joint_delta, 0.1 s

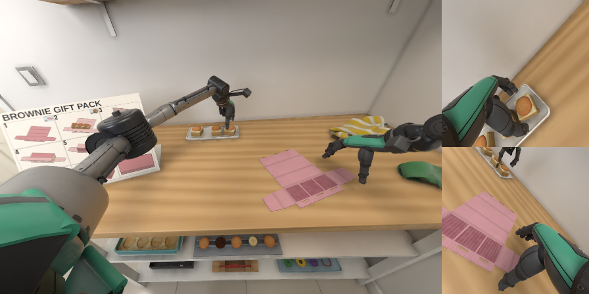R joints 101 45 -96 86 100 -48 -10, 604 -123 61, -1 4 -100, 67 74 2, 96, tips 15 -12 123, 21 106 124, 4 106 125, -13 107 122, -28 104 102. L joints 92 38 -76 55 60 -64 33, 725 327 74, -1 1 -100, -97 -23 0, 71, tips 15 -4 124, 23 -89 125, 6 -90 125, -10 -40 66, -22 -39 60. Torso joints 229. Base. Head 28 30. Camera 143 43 414, 69 41 -60, 46 -88 -7

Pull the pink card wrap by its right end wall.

R509496485495497504499500t500500500r500500500 L500500500499500500500501t500500500i500501501m500500500r500500499l500500500 B500500500 E499500
